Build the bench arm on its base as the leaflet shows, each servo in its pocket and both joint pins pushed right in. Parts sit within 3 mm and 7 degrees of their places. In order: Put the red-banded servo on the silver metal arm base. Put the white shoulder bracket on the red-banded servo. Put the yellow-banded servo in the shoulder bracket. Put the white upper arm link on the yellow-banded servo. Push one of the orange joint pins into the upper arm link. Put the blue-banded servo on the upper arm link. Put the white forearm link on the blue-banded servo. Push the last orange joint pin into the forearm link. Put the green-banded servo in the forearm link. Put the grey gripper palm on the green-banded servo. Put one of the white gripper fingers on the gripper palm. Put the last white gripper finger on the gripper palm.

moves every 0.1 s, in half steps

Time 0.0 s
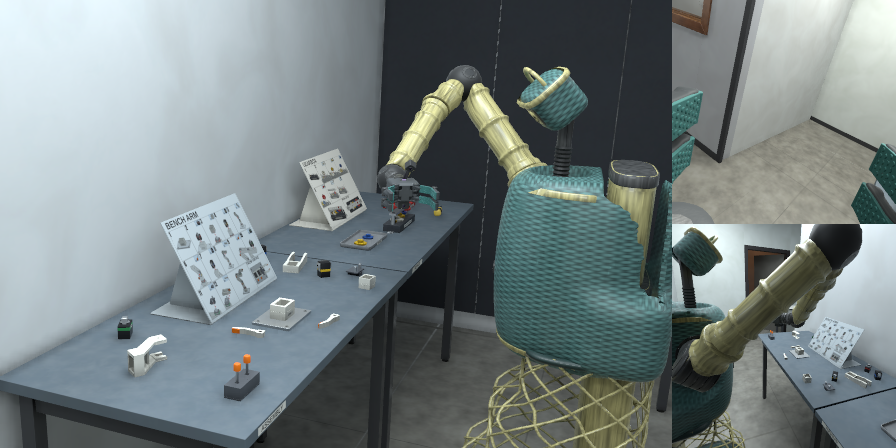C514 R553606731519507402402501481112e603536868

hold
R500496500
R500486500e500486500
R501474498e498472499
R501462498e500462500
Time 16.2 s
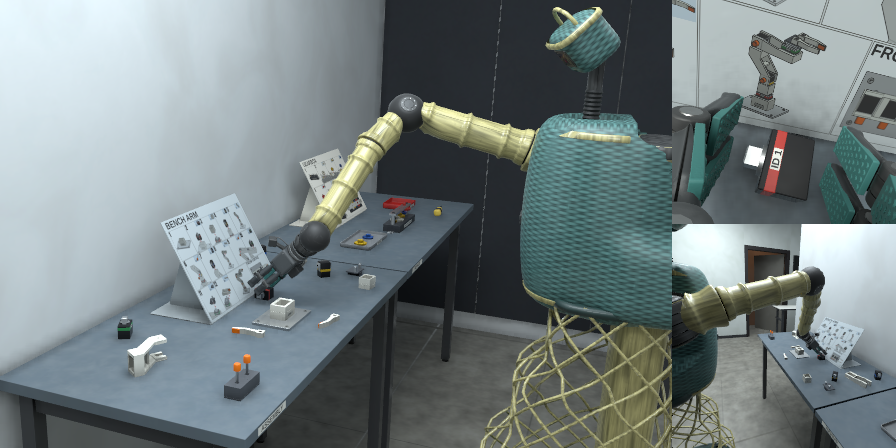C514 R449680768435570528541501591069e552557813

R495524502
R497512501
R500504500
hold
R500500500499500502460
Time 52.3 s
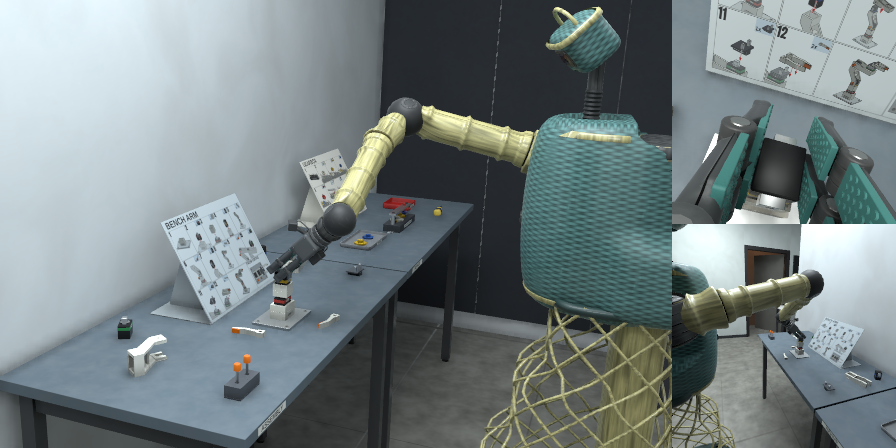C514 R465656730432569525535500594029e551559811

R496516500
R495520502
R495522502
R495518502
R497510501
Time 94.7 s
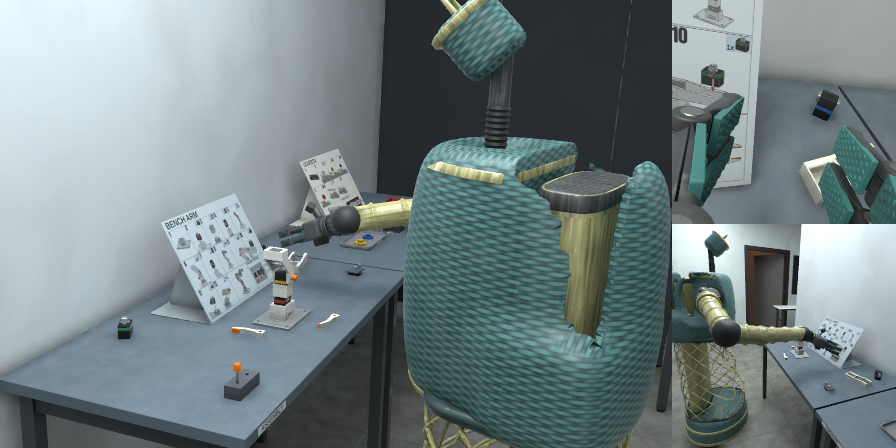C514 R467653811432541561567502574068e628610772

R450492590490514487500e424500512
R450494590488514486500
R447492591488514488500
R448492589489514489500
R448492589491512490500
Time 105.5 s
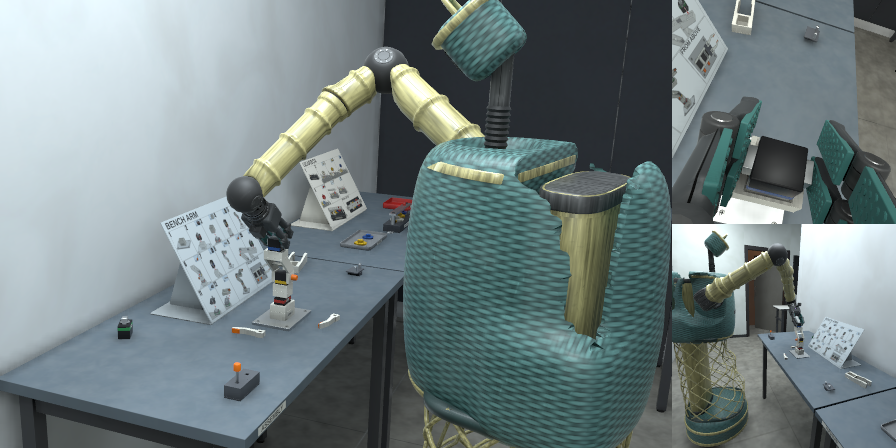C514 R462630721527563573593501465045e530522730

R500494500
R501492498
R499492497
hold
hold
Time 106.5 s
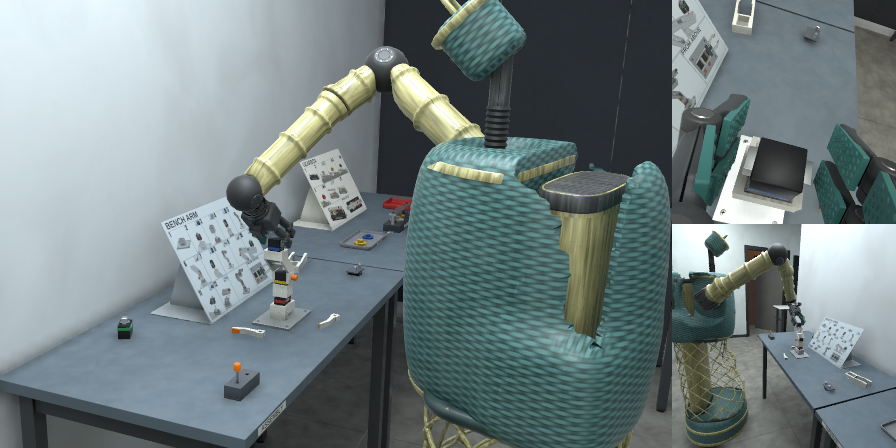C514 R462629721527564572593501464060e530521730

hold
hold
hold
R500500500
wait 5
R499500497
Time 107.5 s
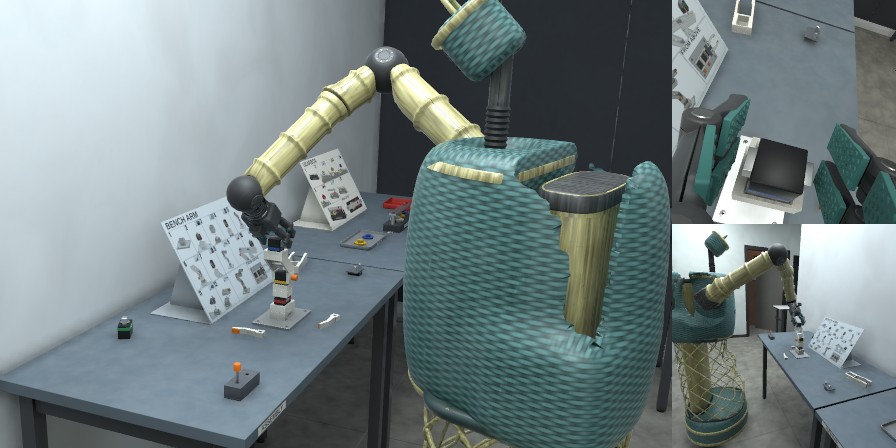C514 R462630721527563572593501464061e530521731

hold
hold
hold
R498488495
R495476491
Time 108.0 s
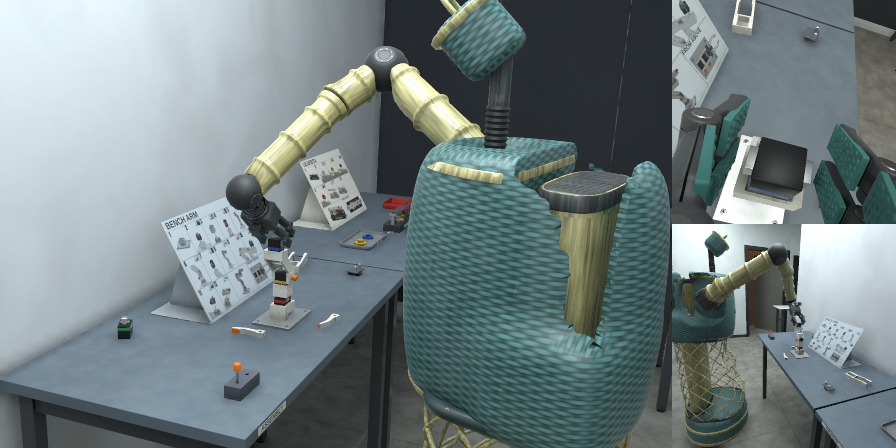C514 R462628720527564572593501464061e530521730

R494464504
R495462528500498500503
R500482567
R505506597500498500505
R507516609500496500500
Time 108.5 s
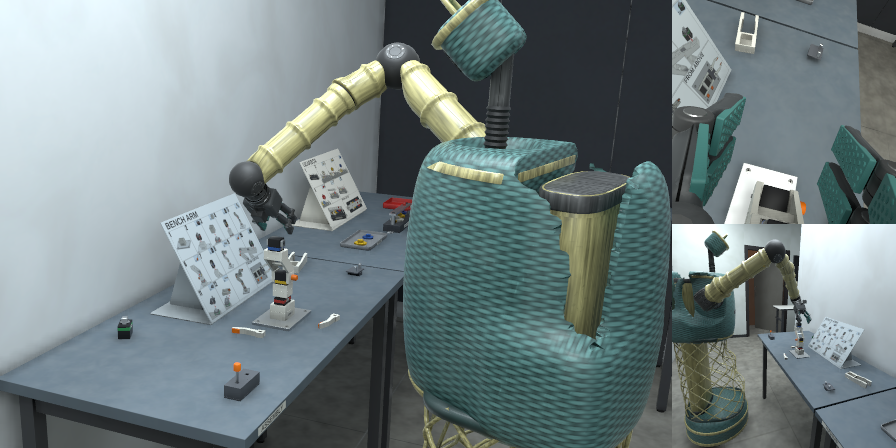C514 R462624736526564573594501466067e537519734

R506518606500496500504
R506516604500496500500e542524546
R506518604500494500504
R508522610
R509524608499496502500
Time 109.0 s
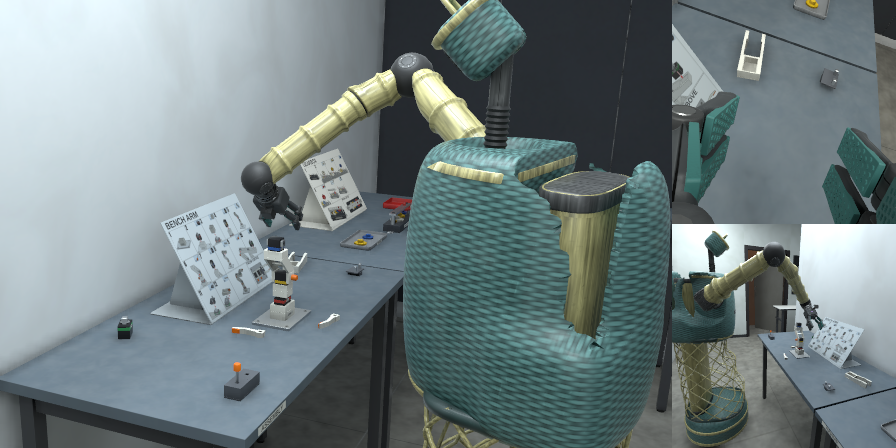C514 R464629766524564573595500469074e548525745

R506524604501494503500
R506526604502492501500
R506528604500494500500
R506532604499494502500
R506534604501494503500
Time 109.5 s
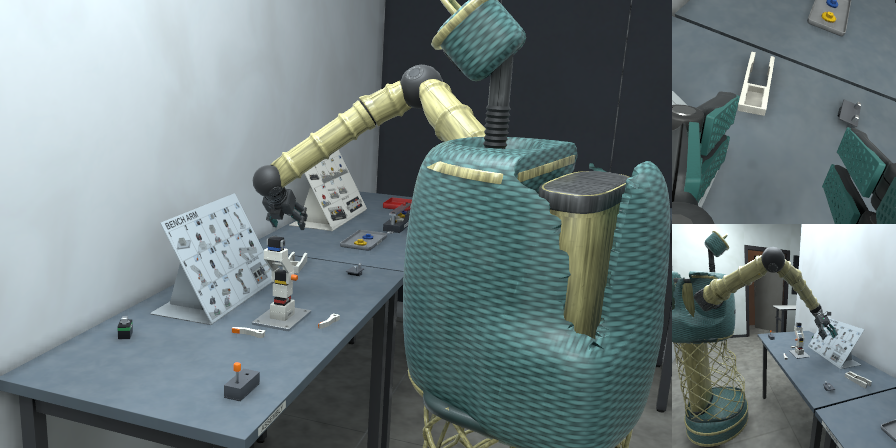C514 R466637795520564574596500474074e555532753

R505536602502494501500
R504538599500494500500
R506540600500494500500
R506542600501494503500
R502542598501494503500
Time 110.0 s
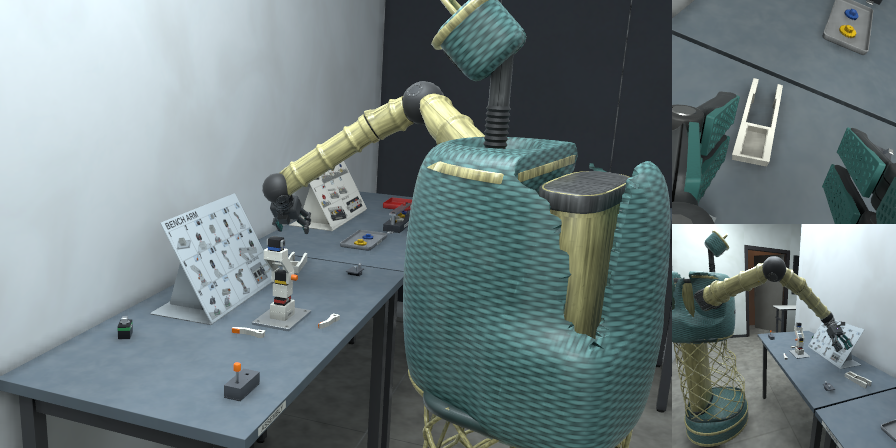C514 R468648823517565575598500478074e558543760

R503544597500494500500
R505544597502494501500
R506544600502494501500
R505544597
R505550582501496503500
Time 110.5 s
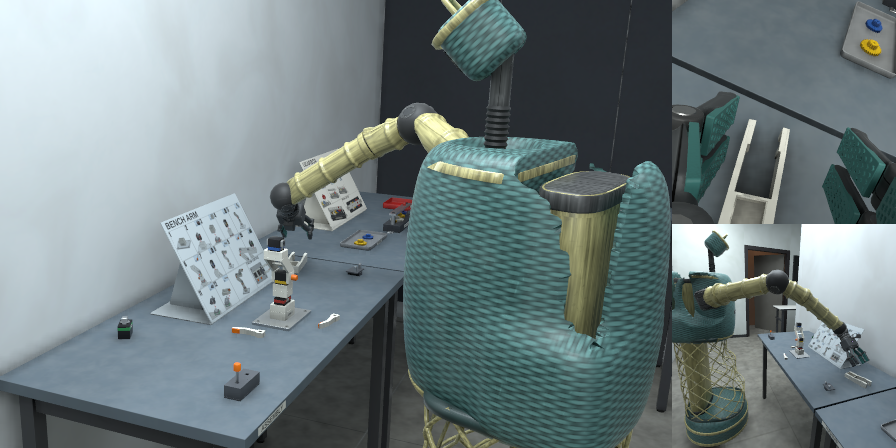C514 R470660850515565575598500481074e556558764

R504554564501496503500
R503544540502496501500
R499530519
R500516504
hold
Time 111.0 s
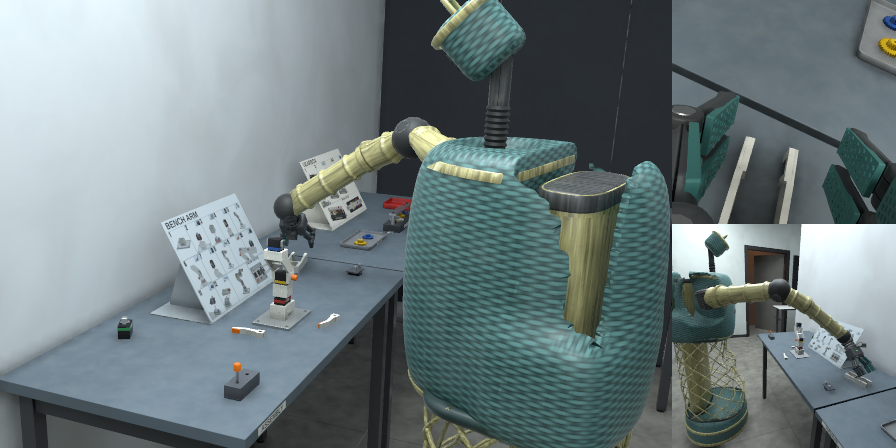C514 R471669858513564576598500483074e553568765

R499500497
hold
hold
R499508502
R500520506
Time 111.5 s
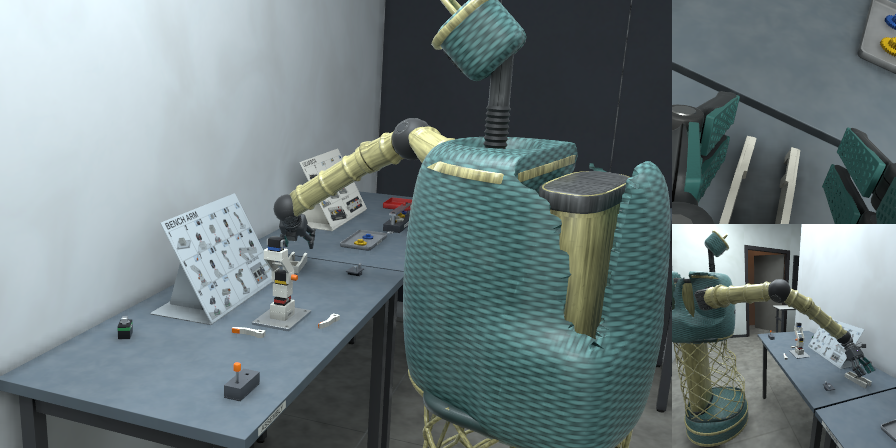C514 R470671858513564576599501483074e553569765

R497538512
R498548516501500498500
R501546513
R500534511500500500488
R500518506
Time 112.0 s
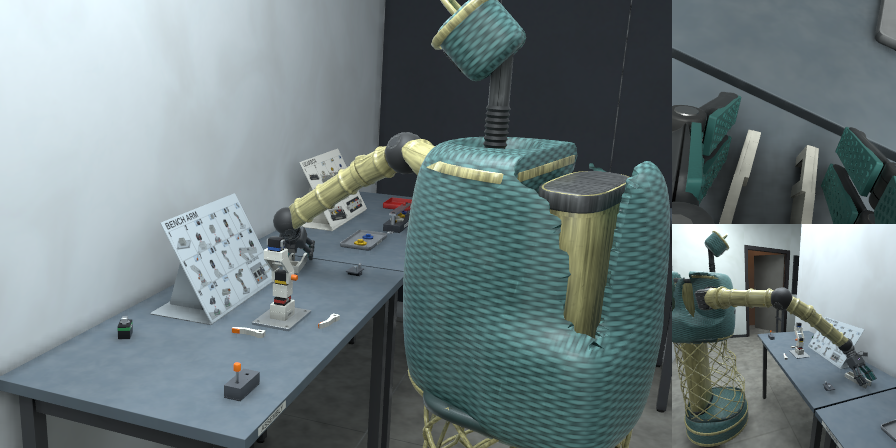C514 R470682862514564575598500482066e549579764

R499508502
R500502500
hold
R501498498500500500460
R501498498500500500460
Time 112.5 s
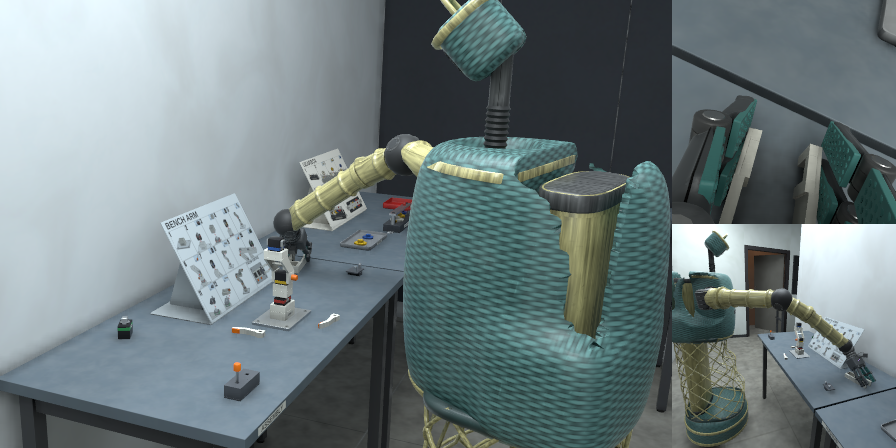C514 R470683862514564575598500482052e548580764

R500498500500500500460
R500498500500500500490
R499498497500500500490
R499498497500498500490
hold
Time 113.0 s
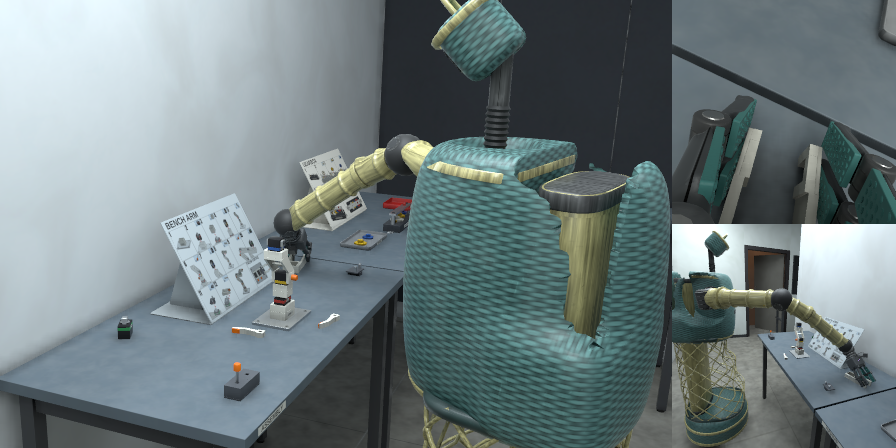C514 R470683862513564575599500483052e548580764

R500498500500500500500
hold
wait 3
R501498498
R501496498
R503496499
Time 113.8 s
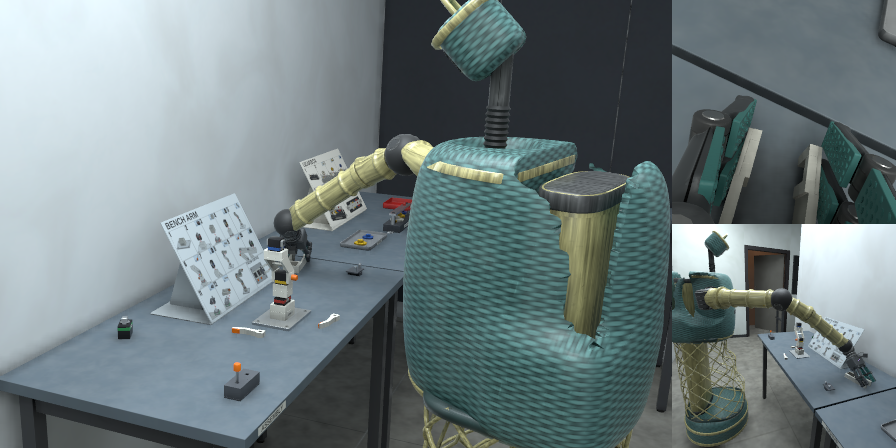C514 R470683862513564575599500483052e548580764

hold
hold
hold
R499486497
R498470495
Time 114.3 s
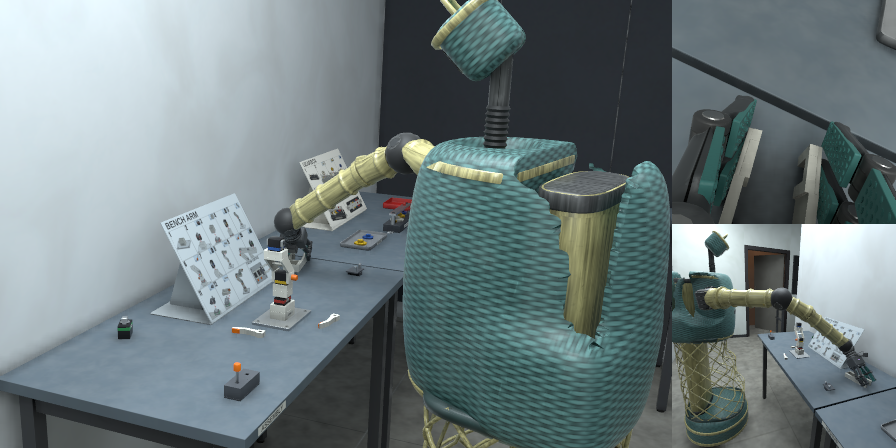C514 R471681862513564576599500483052e549579764

R498450480500492500500
R498438458500482500500
R498442438500472500500
R497456425498466499500
R496466422498462499500
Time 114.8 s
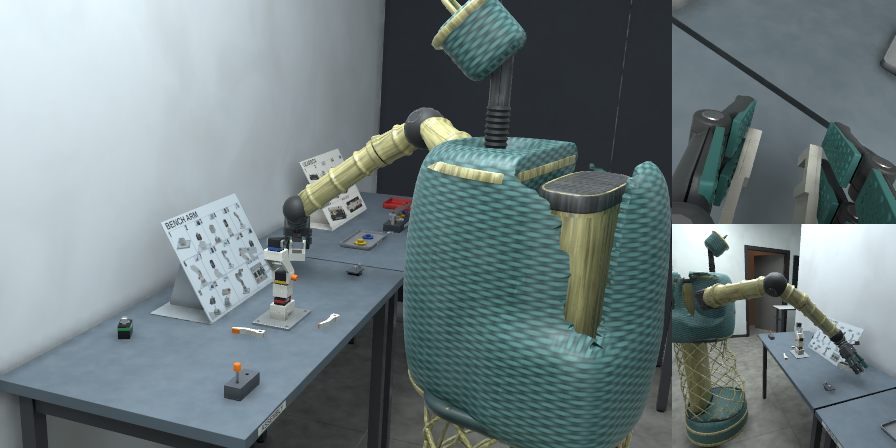C514 R469667848495564577600500506052e561561766

R495468424498462499500
R496470427497462501500
R498470432497462501500
R496472436498462499500
R494474437498462499500
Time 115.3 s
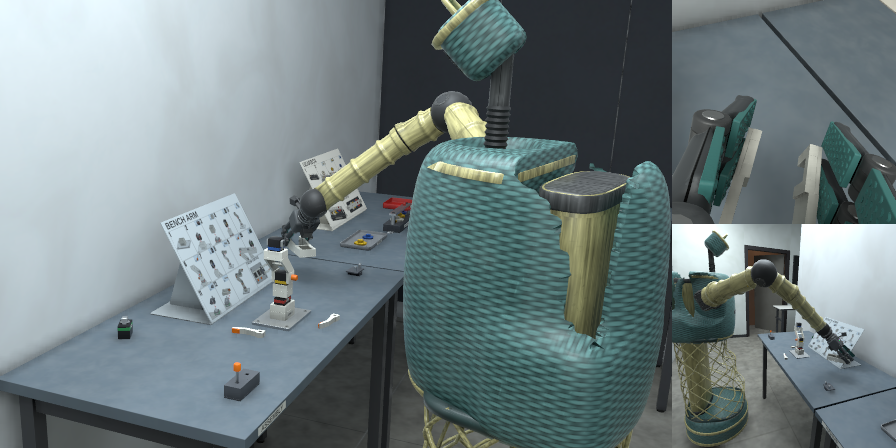C514 R468659829469564570591500541052e579550768

R494474437498462499500
R498474438497462501500
R497474440499460502500e554482501
R494474441500460500500
R494476441498460499500
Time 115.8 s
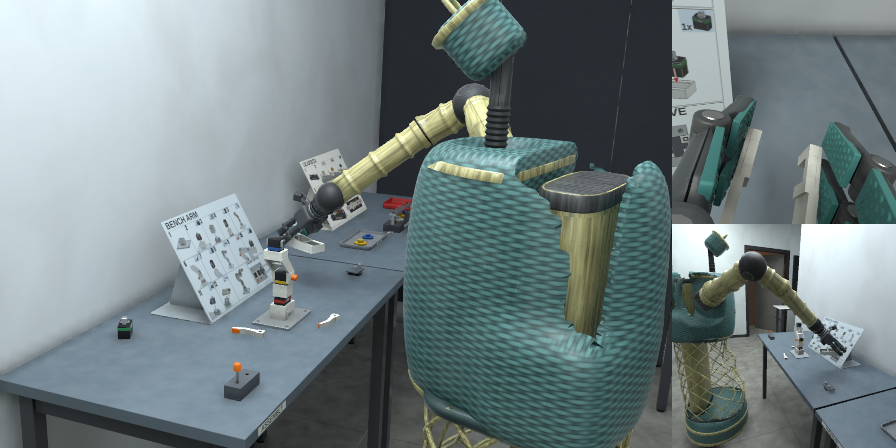C514 R466652813446565554571500570052e593544768

R496476442498462499500
R498476443499462502500
R495476444499460502500
R497476445498460499500
R497476445498462499500
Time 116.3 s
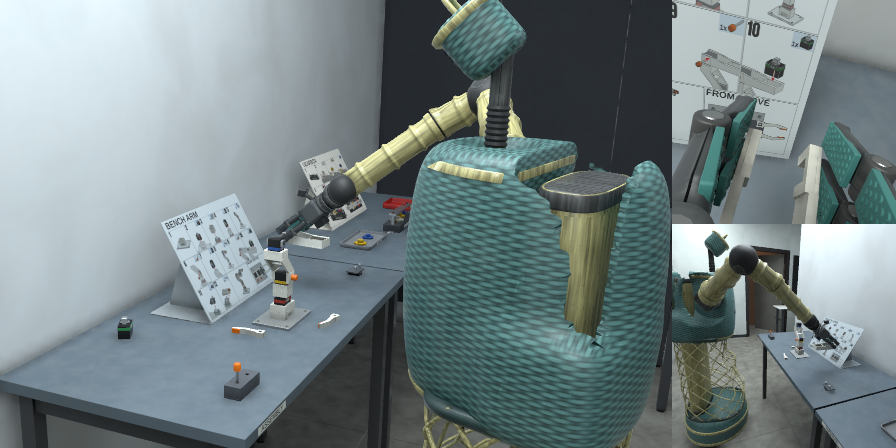C514 R466645798430564532541500591052e602539766

R497474445500462500500
R497476445500460500500
R499478445498460499500
R497478445498462499500
R497474445500462500500
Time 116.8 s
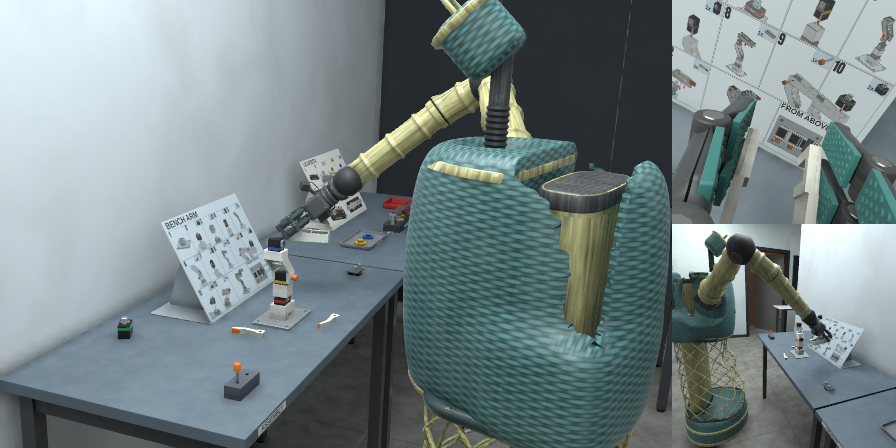C514 R465639783423564505507500600052e603528761

R498474443500462500500
R496474442498460499500
R495476444498460499500
R495476444500462500500
R499476441500462500500e484482487
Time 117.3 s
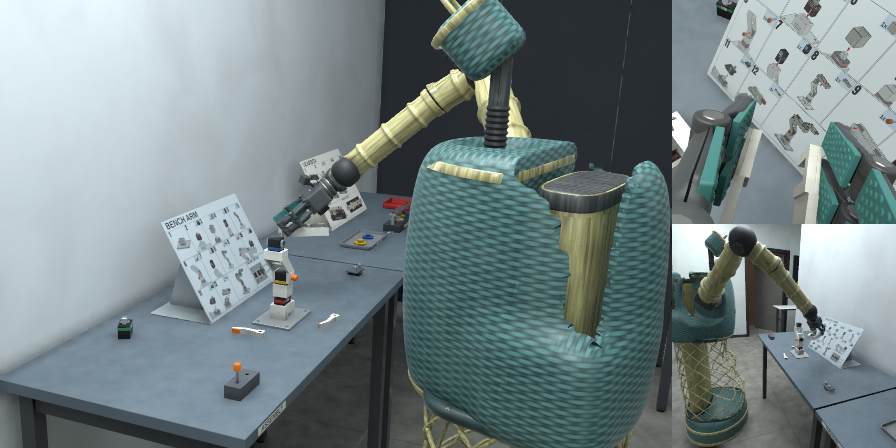C514 R464632767426564478471500596052e598520756

R499474441500460500500e483484489
R499474441500460500500
R498474438500460500500
R496472438500462500500
R496470436500462500500
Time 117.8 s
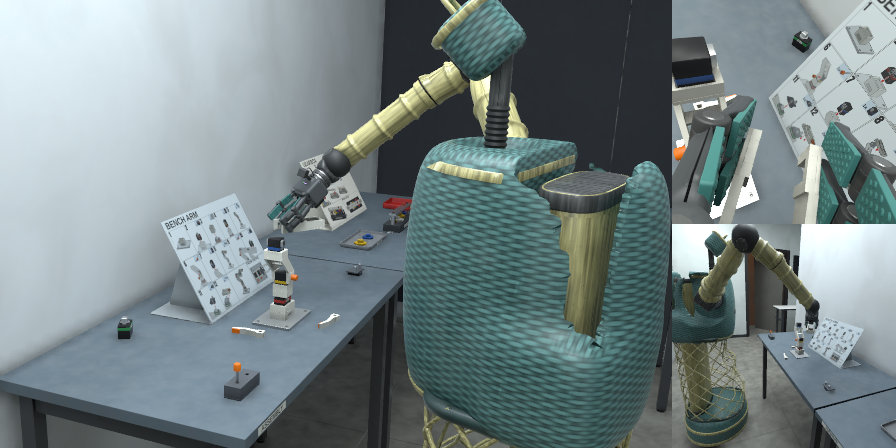C514 R463625751439564454439500580052e593516753

R499470435500460500500
R498470432500460500500
R497468429500462500500
R497466425500462500500
R496466420500462500500
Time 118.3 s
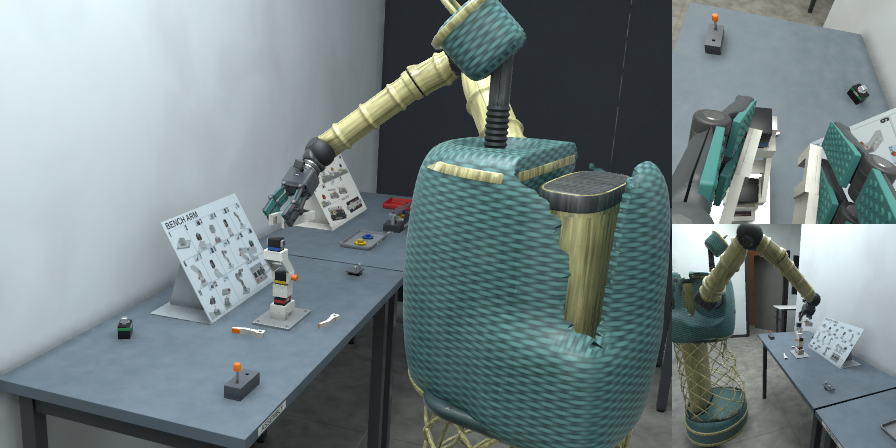C514 R463617731459564435415499553052e585511749

R496480420500464500500
R496498427500468500500
R497514455498480499500
R499522482e485518509
R501516498
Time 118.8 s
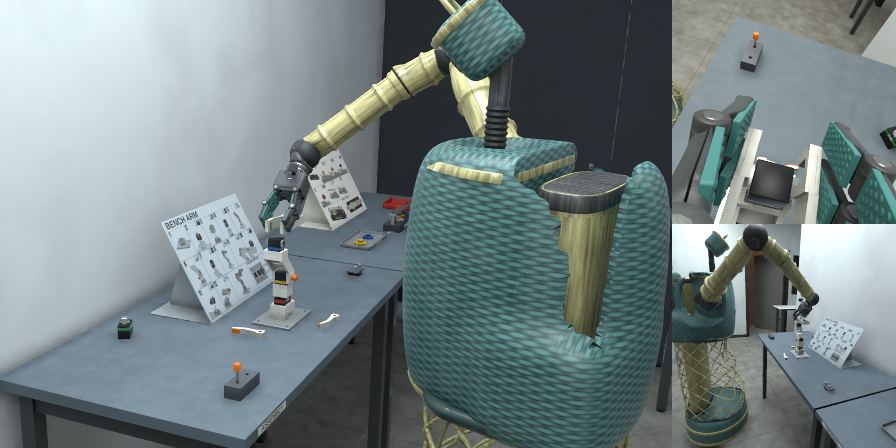C514 R462619719472564428407500536052e576511747

R502506501
hold
hold
hold
hold
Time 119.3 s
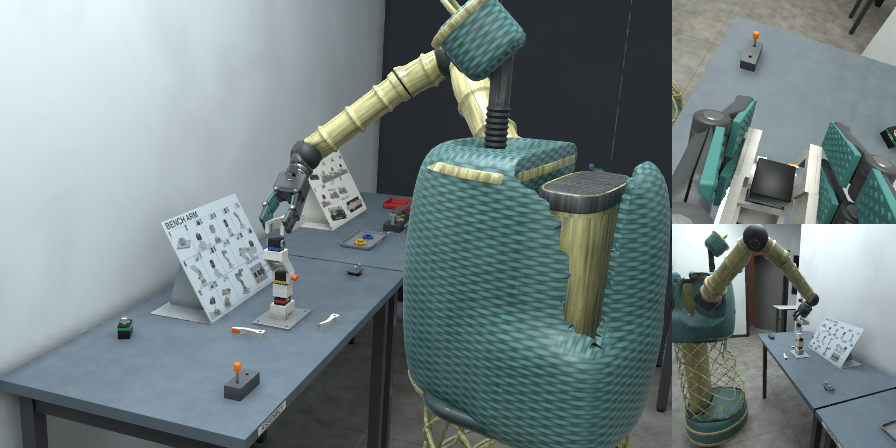C514 R462619719472564428407500536052e576511747

R499500502
R500500500
hold
hold
hold
R497506501503500499500
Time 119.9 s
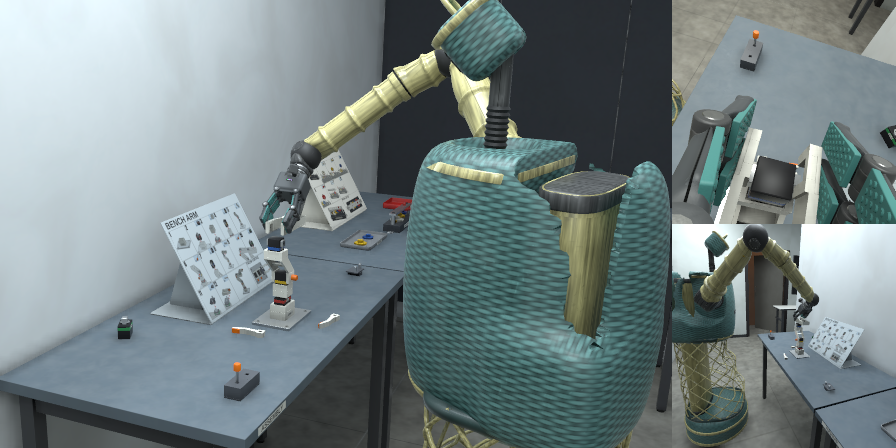C514 R462619719472564428407500536052e576512747

R496514500
R496518500503498499500
R497518501
R498518499
R499516497
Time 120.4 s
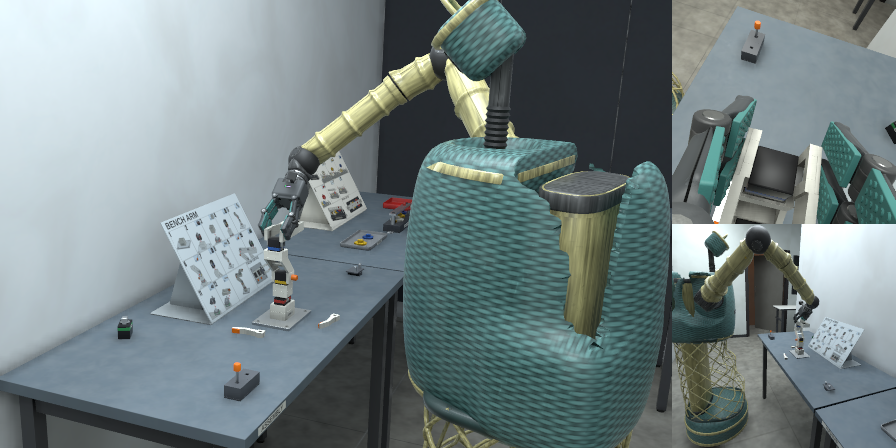C514 R462624719473565429406500535052e573513748

R499512497
R500510500
hold
hold
hold
R499502497
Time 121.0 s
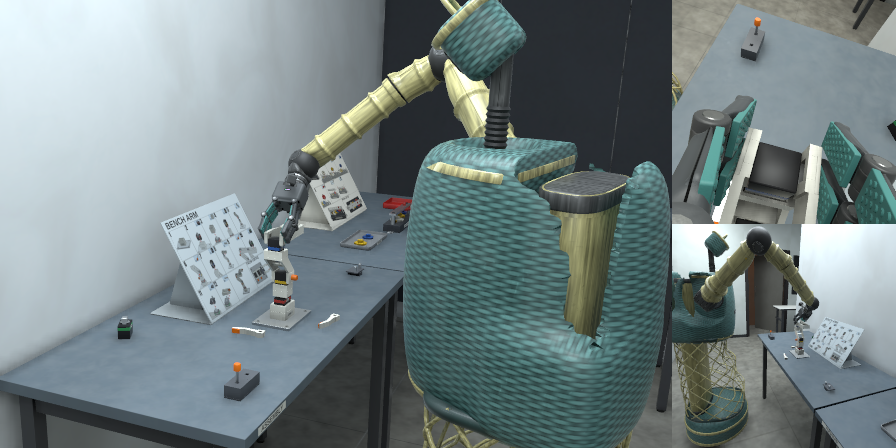C514 R462626719473565429407500535052e572514748

R499506497
R500512500
R500516500
R500514500
R500508500
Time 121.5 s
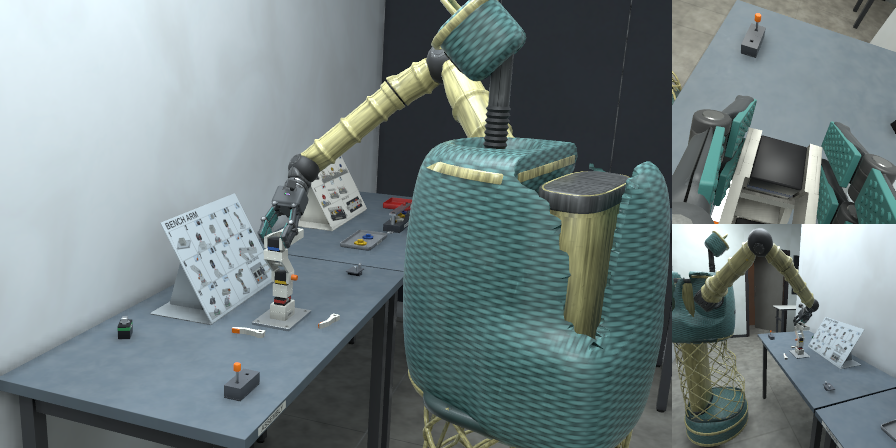C514 R462629719473565429407500535052e571516749

R501504498
hold
hold
R500500500500500500514
hold
